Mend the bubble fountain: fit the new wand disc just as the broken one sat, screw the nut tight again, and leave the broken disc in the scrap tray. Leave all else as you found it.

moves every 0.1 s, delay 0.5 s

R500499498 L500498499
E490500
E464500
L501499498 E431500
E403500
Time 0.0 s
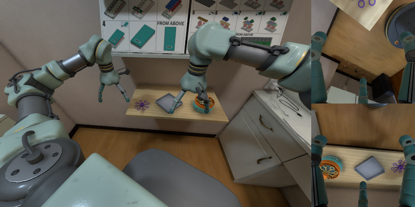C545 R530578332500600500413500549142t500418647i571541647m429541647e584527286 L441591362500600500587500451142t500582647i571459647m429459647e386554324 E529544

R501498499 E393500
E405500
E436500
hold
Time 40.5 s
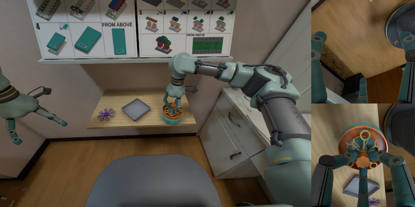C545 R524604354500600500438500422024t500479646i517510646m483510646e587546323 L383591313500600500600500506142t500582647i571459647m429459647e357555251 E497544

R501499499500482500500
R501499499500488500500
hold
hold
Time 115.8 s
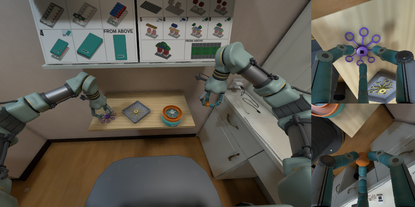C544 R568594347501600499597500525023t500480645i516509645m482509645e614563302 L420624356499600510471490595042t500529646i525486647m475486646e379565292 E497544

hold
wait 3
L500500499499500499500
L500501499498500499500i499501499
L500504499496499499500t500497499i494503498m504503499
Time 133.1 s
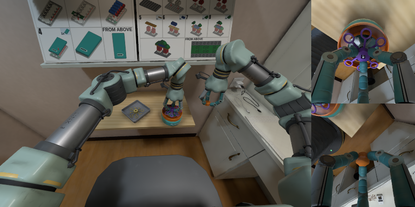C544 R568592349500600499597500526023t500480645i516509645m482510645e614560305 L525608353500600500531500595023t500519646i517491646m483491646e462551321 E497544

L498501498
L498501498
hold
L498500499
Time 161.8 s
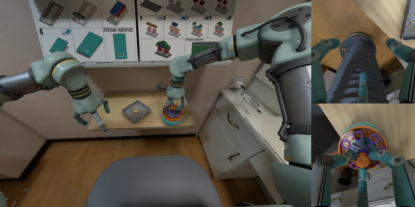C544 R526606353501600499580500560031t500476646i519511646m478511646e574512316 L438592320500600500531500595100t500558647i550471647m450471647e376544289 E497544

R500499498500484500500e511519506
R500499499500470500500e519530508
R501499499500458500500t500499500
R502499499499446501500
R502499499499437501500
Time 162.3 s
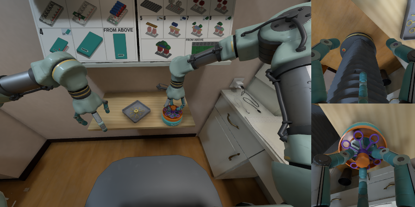C544 R526606353501600499580500561041t500472646i524514646m475514647e574512316 L438592320500600500531500595100t500558647i550471647m450471647e376544289 E497544

R501499499499431501500
R500499499500428501500
R501499499500427501500
R501499499500427501500
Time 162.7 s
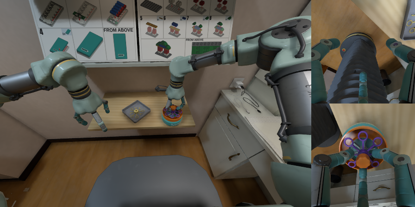C544 R525606353501600499562500578041t500471646i525514647m475514647e579519318 L438592320500600500531500595100t500558647i550471647m450471647e376544289 E497544

R501499499500427501500
R501499500500427500500
R501499500500427500500
R500499499499427500500
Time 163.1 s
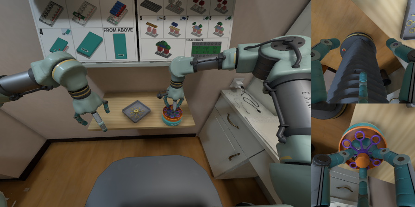C544 R525606353501600499498501600041t500471646i525514647m475514647e583527320 L438592320500600500531500595100t500558647i550471647m450471647e376544289 E497544

R501499499499427501500
R501499499499427501500
R501499499500427501500
R501498499500427501500
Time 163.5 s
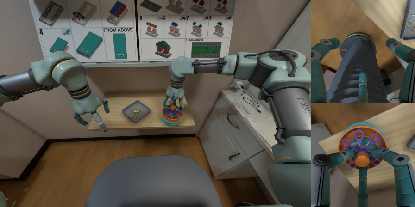C544 R526606354501600499429501570041t500471646i525514647m475514647e586535321 L438592320500600500531500595100t500558647i550471647m450471647e376544289 E497544

R501499498500427501500
R501499498500427500500
R501499498500427500500
R500498499500427500500
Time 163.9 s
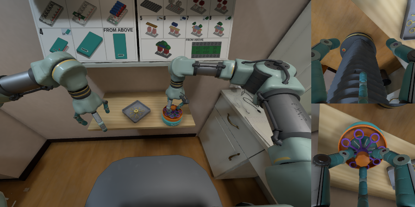C544 R526606354501600499400501500041t500471646i525514647m475514647e587542321 L438592320500600500531500595100t500558647i550471647m450471647e376544289 E497544

R500498499499426501500
R500499499499426501500
R500499499499427501500
R501499499500427501500
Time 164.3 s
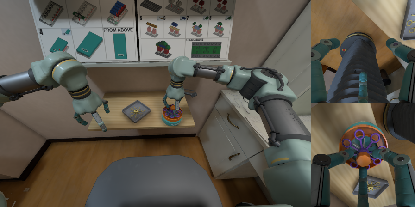C544 R526606354500600499428500430041t500471646i525514647m475514647e588549322 L438592320500600500531500595100t500558647i550471647m450471647e376544289 E497544

R501499499500427501500
R501500499500427501500
R501499499500427501500
R501499499500428501500
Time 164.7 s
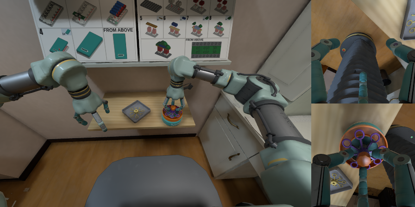C544 R525606354501600499498499400041t500471646i525514647m475514647e587556322 L438592320500600500531500595100t500558647i550471647m450471647e376544289 E497544

R500499499500432500500
R500499499500438500500
R500498500500450500500
R501498499500462500500
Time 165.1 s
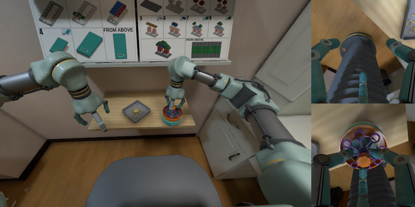C544 R525606353500600499569499427041t500471646i525514647m475514647e586562322 L438592320500600500531500595100t500558647i550471647m450471647e376544289 E497544

R501498499500477500500
R501499499500488500500
hold
hold
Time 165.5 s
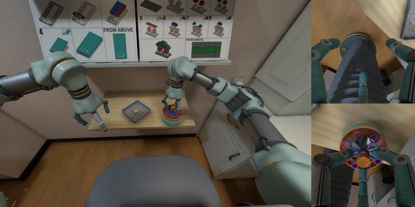C544 R525606353501600499600499492041t500471646i525514647m475514647e584568322 L438592320500600500531500595100t500558647i550471647m450471647e376544289 E497544

hold
hold
Rt500508500i493496500m507496500
R501498499t500512500i490494500m511494500
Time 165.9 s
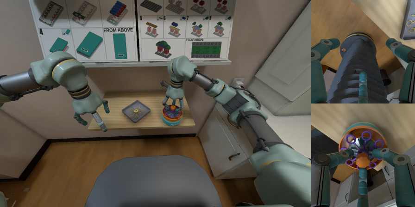C544 R525606353501600499597499525041t500471646i525514647m475514647e583571322 L438592320500600500531500595100t500558647i550471647m450471647e376544289 E497544

Rt500512500i490494500
Rt500501499i497498498m504498498
Rt500504496i493496495m510494494
Rt500508494i488494492m514492491
Ri489494494
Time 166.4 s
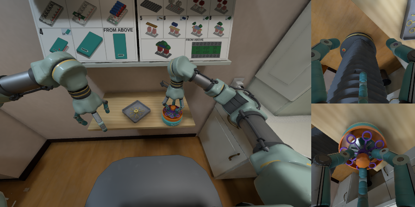C544 R525606354501600499597499526035t500474647i522513647m478513647e583571322 L438592320500600500531500595100t500558647i550471647m450471647e376544289 E497544

Rt500511496i487493494m516491492
R500497499500501500500t500510497i489494495m514492493
R500498499500507500500
R500499499500515500500m514491493
